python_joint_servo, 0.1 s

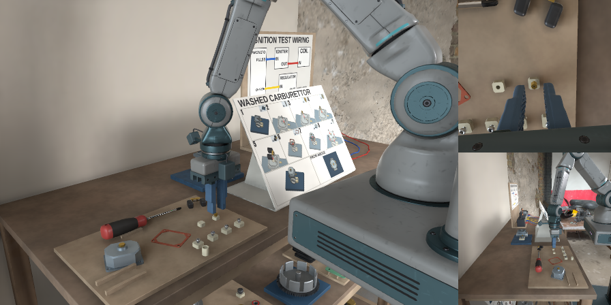R joints -18 39 15 125 -30 19 49, 405 204 44, 0 0 -100, 15 -99 0, 20. Torso joints 614. Base. Camera -223 633 407, 77 -57 -30, -60 -80 0
arm.servo_j([-0.306, 0.679, 0.262, 2.187, -0.519, 0.333, 0.861])
arm.gripper.move(0.020)
torso.move(0.614)
base.move(0.000, 0.000, 0.000)

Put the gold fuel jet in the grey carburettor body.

arm.servo_j([-0.315, 0.693, 0.251, 2.179, -0.517, 0.326, 0.872])
